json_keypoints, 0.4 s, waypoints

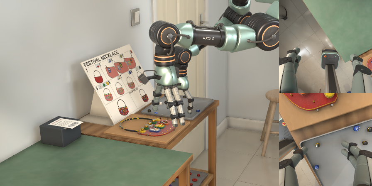R 274 -414 43, 2 -5 -100, 40 -91 6, 89, tips 0 -56 146, 12 50 147, -12 50 147. L 614 134 243, 0 0 -100, 0 -100 0, 126, tips 0 75 145, 12 -74 147, -12 -74 147. Base. Camera 1195 1283 699, -38 -88 -29, -91 41 -4
{"right": {"points": [271.6, -407.2, 162.4, 252.3, -363.6, 39.5, 295.9, -463.4, 45.7], "thumb": [0.0, -56.4, 145.8], "index": [11.5, 49.7, 146.6], "middle": [-11.5, 49.8, 146.7]}, "left": {"points": [614.4, 134.1, 363.3, 614.1, 61.3, 243.2, 614.1, 207.4, 243.4], "thumb": [0.0, 75.2, 145.4], "index": [11.5, -74.1, 146.5], "middle": [-11.5, -74.1, 146.5]}, "base": [0.0, 0.0, 0.000]}

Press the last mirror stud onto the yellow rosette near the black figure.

{"right": {"points": [263.7, -390.6, 149.0, 248.2, -355.2, 28.9, 280.2, -425.9, 29.0], "thumb": [0.0, -43.2, 143.2], "index": [11.5, 29.2, 130.6], "middle": [-11.5, 29.3, 130.7]}, "left": {"points": [614.5, 134.2, 363.4, 614.2, 61.2, 243.3, 614.2, 207.3, 243.4]}, "base": [-0.2, -0.1, 0.000]}
